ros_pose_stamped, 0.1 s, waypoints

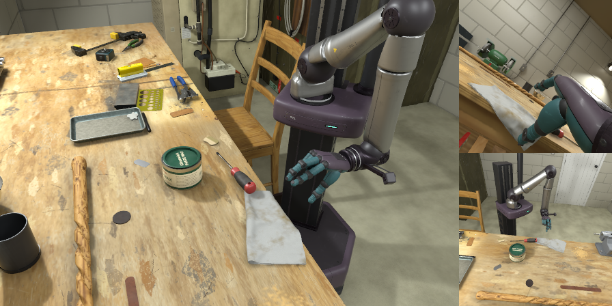R 434 83 861, 61 -51 -61, 47 -38 80, 96, tips 15 -12 123, 23 101 126, 6 106 125, -10 41 66, -22 39 60. Camera 1119 196 1439, -74 -34 -57, -42 91 1
pose: {position: {x: 0.4338, y: 0.0826, z: 0.8607}, orientation: {x: 0.811, y: 0.381, z: 0.185, w: 0.403}}
gripper: {position: 0.0960}
thumb: {thumb_x: 0.0152, thumb_y: -0.0122, thumb_z: 0.1230}
index: {index_x: 0.0233, index_y: 0.1012, index_z: 0.1257}
middle: {middle_x: 0.0061, middle_y: 0.1061, middle_z: 0.1255}
ring: {ring_x: -0.0103, ring_y: 0.0406, ring_z: 0.0655}
little: {little_x: -0.0217, little_y: 0.0388, little_z: 0.0595}

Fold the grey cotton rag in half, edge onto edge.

pose: {position: {x: 0.4419, y: 0.0757, z: 0.8824}, orientation: {x: 0.803, y: 0.458, z: 0.169, w: 0.341}}
thumb: {thumb_x: 0.0150, thumb_y: -0.0121, thumb_z: 0.1226}
index: {index_x: 0.0236, index_y: 0.1056, index_z: 0.1239}
middle: {middle_x: 0.0061, middle_y: 0.1059, middle_z: 0.1257}
ring: {ring_x: -0.0103, ring_y: 0.0407, ring_z: 0.0657}
little: {little_x: -0.0210, little_y: 0.0397, little_z: 0.0592}
